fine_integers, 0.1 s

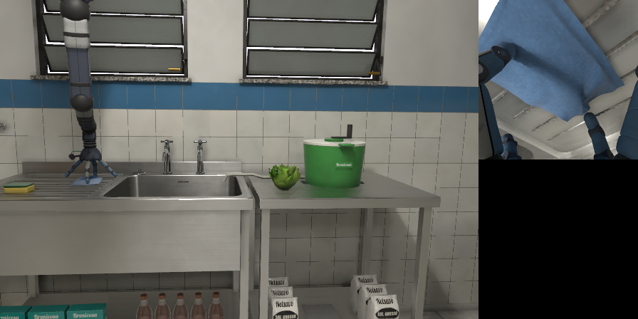R 318 84 912, 5 1 -100, 99 10 5, 126, tips 0 -75 146, 114 0 129, 0 67 146, -112 0 132. Base. Camera -1389 -532 1229, 99 -6 -13, -6 -100 1
31820,8440,91205,20880,23060,581,12550,0,-7476,14553,11448,-3,12915,-17,6675,14617,-11162,6,13183,0,0,0

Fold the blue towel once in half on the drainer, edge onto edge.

31825,8439,91102,20882,23061,578,12435,0,-7176,14553,11422,-3,12866,-17,6717,14599,-11581,6,12781,0,-1,0
